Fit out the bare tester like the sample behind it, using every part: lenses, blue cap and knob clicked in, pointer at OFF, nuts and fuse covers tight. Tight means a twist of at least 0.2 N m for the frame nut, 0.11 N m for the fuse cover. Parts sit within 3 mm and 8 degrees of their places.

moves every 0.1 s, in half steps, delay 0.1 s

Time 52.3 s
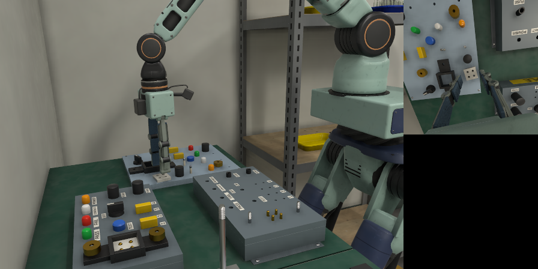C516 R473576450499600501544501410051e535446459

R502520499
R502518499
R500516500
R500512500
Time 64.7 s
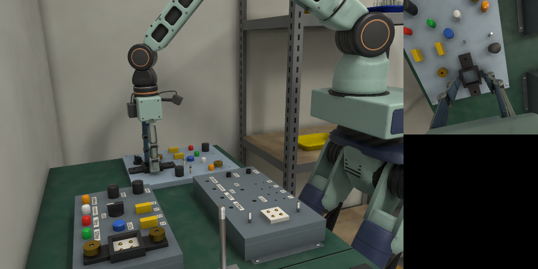C516 R464582467499600501532501405065e529453467

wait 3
R500500500500500500460
R500500500500500500460
R500500500500500500460
R500500500500500500460
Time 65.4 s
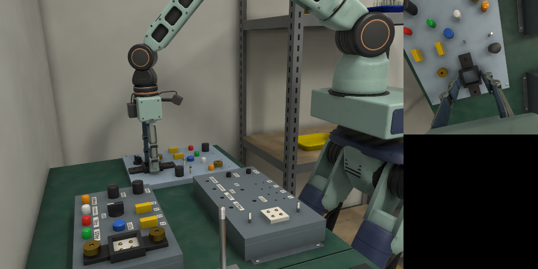C516 R464582467499600501532501405052e529453467

R500500500500500500490
R500500500500500500490
R500500500500500500490
hold
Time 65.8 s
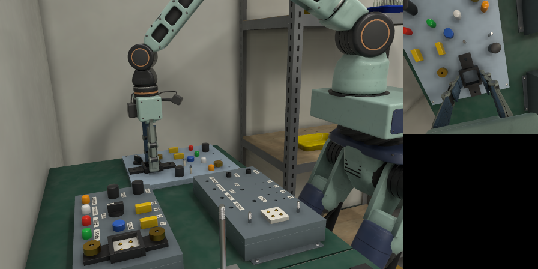C516 R464582467499600501532501405051e529453467

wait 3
R500492500
R500480500
R502464499
R503452497
R513450484
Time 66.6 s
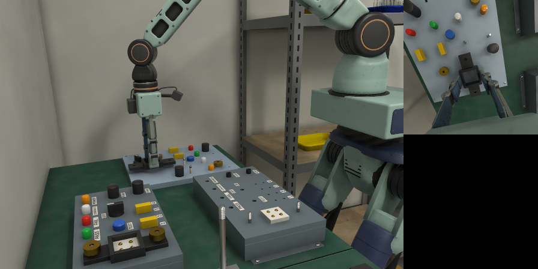C516 R464578467499600501532501405051e530450467

R526454468
R542458449e540458466
R555464433
R563474425
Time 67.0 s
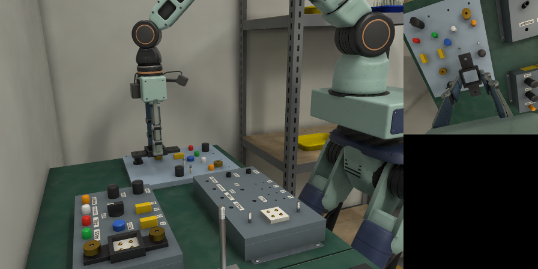C516 R469567460499600500532501405051e538442463

R566480424
R566484424
R567486421
R568490418
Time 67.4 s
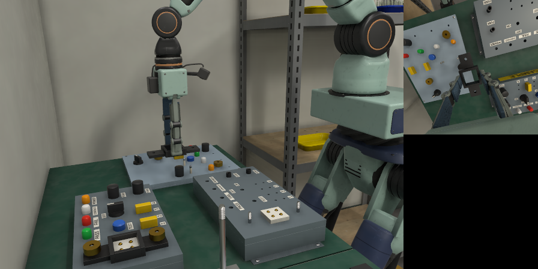C516 R484562444498600501532501405051e548434455

R570492418
R569494420
R567496419
R564496418
